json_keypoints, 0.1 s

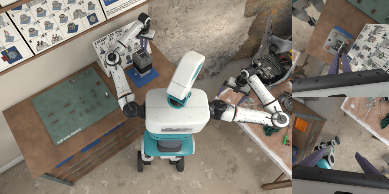R 196 -388 179, -18 10 -98, -50 -87 0, 128. L 554 168 264, 0 0 -100, 29 96 0, 12. Base. Camera -430 190 1465, 45 -2 -89, -1 -100 2
{"right": {"points": [217.0, -400.1, 296.6, 232.6, -323.8, 179.1, 158.9, -452.1, 179.1]}, "left": {"points": [554.1, 168.6, 384.0, 558.4, 183.9, 264.0, 549.1, 153.0, 264.0]}, "base": [0.0, 0.0, 0.000]}

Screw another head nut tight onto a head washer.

{"right": {"points": [217.0, -400.1, 296.5, 232.7, -323.7, 179.0, 158.9, -452.0, 179.1]}, "left": {"points": [554.1, 168.4, 384.0, 560.4, 191.0, 264.0, 547.1, 145.7, 264.1]}}
